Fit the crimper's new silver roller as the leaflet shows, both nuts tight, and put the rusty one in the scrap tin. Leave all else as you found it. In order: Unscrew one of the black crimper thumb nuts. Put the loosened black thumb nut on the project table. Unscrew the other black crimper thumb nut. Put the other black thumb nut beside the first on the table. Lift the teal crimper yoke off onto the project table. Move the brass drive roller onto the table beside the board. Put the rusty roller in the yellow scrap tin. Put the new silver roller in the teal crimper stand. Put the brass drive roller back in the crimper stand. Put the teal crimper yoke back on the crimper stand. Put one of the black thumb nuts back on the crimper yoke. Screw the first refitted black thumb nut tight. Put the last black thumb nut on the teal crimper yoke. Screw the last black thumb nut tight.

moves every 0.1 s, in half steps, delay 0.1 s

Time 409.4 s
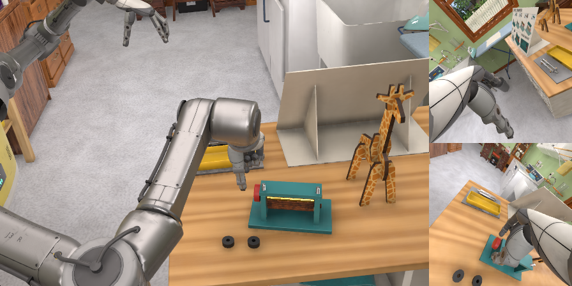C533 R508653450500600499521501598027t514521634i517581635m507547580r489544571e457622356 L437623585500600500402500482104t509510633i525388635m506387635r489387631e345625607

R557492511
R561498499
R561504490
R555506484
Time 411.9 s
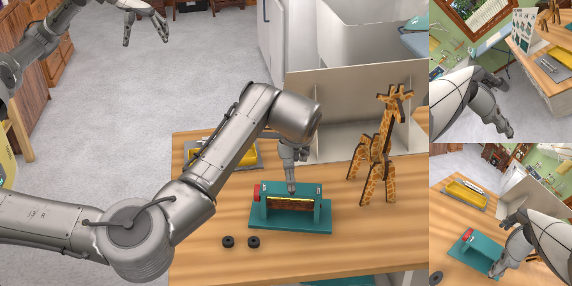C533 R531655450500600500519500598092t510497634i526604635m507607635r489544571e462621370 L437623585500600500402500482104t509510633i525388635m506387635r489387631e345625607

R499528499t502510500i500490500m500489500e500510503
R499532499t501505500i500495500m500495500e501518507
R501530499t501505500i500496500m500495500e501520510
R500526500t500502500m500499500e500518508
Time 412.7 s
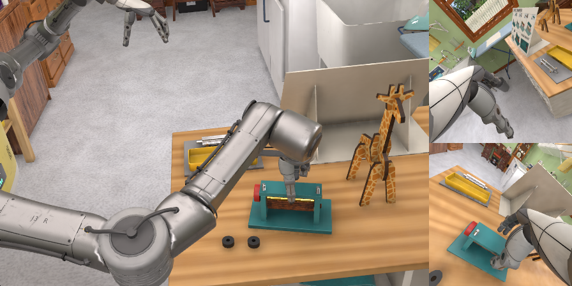C533 R531666450500600500519500598063t512512634i526591635m507592635r489543571e462626370 L437623585500600500402500482104t509510633i525388635m506387635r489387631e345625607

hold
hold
R496502496t500503500i500496500m500497500
R494504494t500503500i500499500m500499500
R496504496t500507500i500497500m500497500r500500498
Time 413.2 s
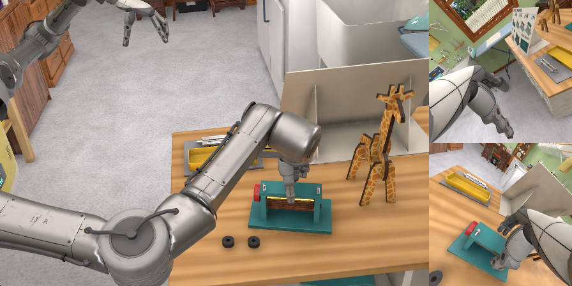C533 R531667450500600500519500598060t512513634i526589635m507590635r489544572e462626370 L437623585500600500402500482104t509510633i525388635m506387635r489387631e345625607

Rt500502500r501500500
Rt500502500i500498500r501500500
Rt500498500m500498500r500500501
hold
Rt500499500
Rt500502500i500498500m500499500
Rt501505500i500495500m500495500
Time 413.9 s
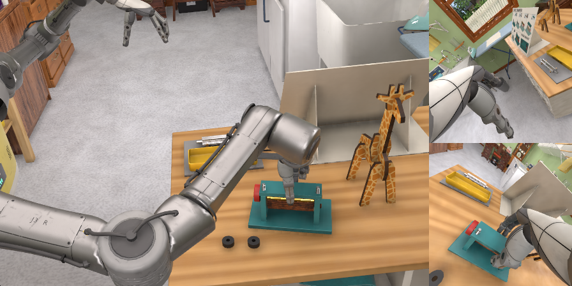C533 R531667450500600500519500598055t513515634i526587635m507587635r489544571e462627370 L437623585500600500402500482104t509510633i525388635m506387635r489387631e345625607

Ri500495500
Rt501504500i500495500m500495500
Rt501504500i500495500m500495500
Ri500495500m500495500
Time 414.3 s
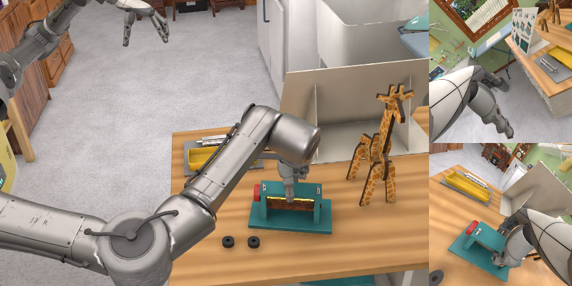C533 R531667450500600500519500598044t514520634i526581635m507581635r489544571e462627370 L437623585500600500402500482104t509510633i525388635m506387635r489387631e345625607

Rt501503500i500501500m500495500
R497498497i500498500m500498500
Rt501511498i499494499m500496498r500500498
Rt501518496i499490498m500492497r500500497
Rt501519496i499490498m500490497r500500497
Rt501520496i499489498m500489497r500500497
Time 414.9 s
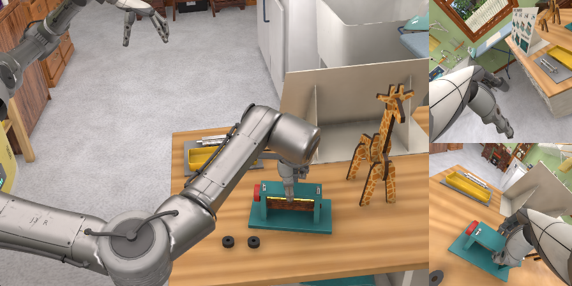C533 R531667450500600500519500598040t514523634i525579635m507579635r489544569e462627370 L437623585500600500402500482104t509510633i525388635m506387635r489387631e345625607

Rt501519496r500500497
Rt501519496r500500497
Rt501519496r500500497
Rt501520496r500501497
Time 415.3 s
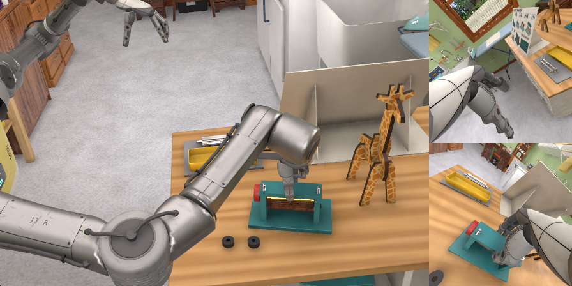C533 R531667450500600500519500598039t514523634i526579635m507579635r489544565e462627370 L437623585500600500402500482104t509510633i525388635m506387635r489387631e345625607

Rt501520496r500501497
Rt501520495r500501497
Rt501519495r500501498
Rt501519495
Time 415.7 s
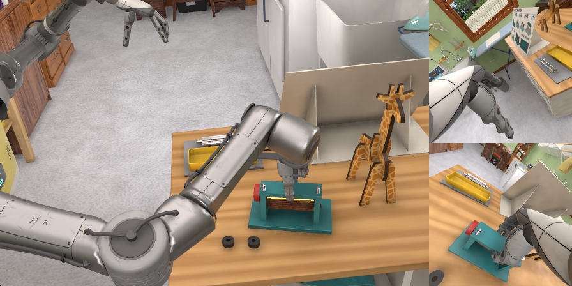C533 R531667450500600500519500598039t514523634i526579635m507579635r489545562e462627370 L437623585500600500402500482104t509510633i525388635m506387635r489387631e345625607

Rt501519496r500502499
Rt501519496
Rt501519496
Rt501519496
R497494497t501519496
R499492496t501519496
R499488496t501519496
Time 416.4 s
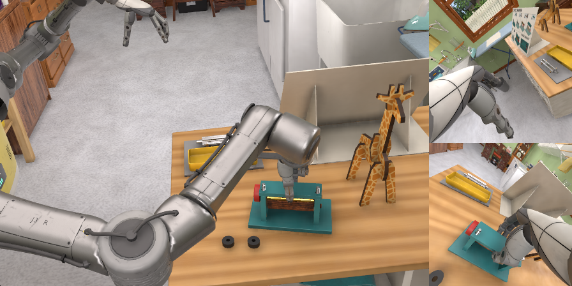C533 R531667450500600500519500598039t514523634i526579635m507579635r489547560e462626369 L437623585500600500402500482104t509510633i525388635m506387635r489387631e345625607

R497486497t501519496
R497484497t501519496
R496484496t501519496
R497484494t501519496
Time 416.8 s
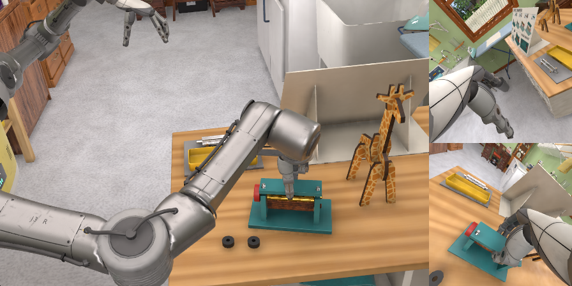C533 R531664450500600500519500598039t514523634i526579635m507579635r489547560e462625369 L437623585500600500402500482104t509510633i525388635m506387635r489387631e345625607

R499484496t501519496
R499482496t501519496
R497482497t501519496
R497484497t501519496
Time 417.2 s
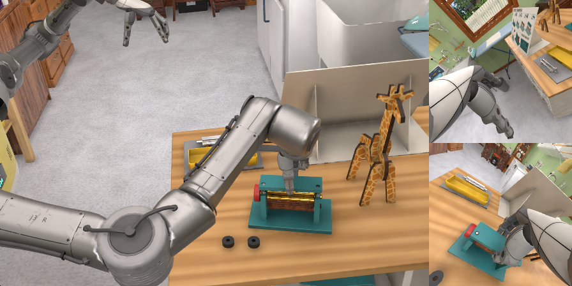C533 R531661450500600500519500598039t514523634i526579635m507579635r489547560e462624369 L437623585500600500402500482104t509510633i525388635m506387635r489387631e345625607

R497484497t501519496
R497484497t501519496
R497484497t501519496
R497486497t501520495
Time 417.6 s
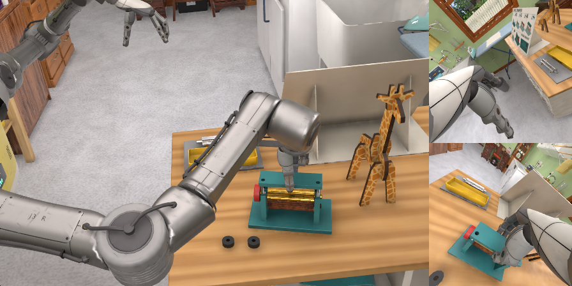C533 R531659450500600500519500598039t514523634i526578635m507579635r489547560e462623369 L437623585500600500402500482104t509510633i525388635m506387635r489387631e345625607

R497486497t501520495
R497484497t501520495
R499482499t501520495
R499486499t501520495
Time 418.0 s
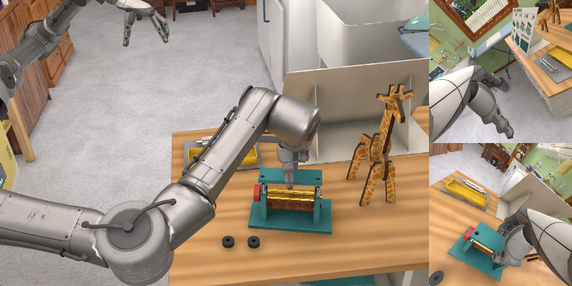C533 R531656450500600500519500598039t514523634i526579635m507579635r489547560e462621370 L437623585500600500402500482104t509510633i525388635m506387635r489387631e345625607

R499490499t501520495
Rt501520495
Rt501520495
Rt501520495m499490497
Rt500520496
R496496499t500520496
R489494500t500520495
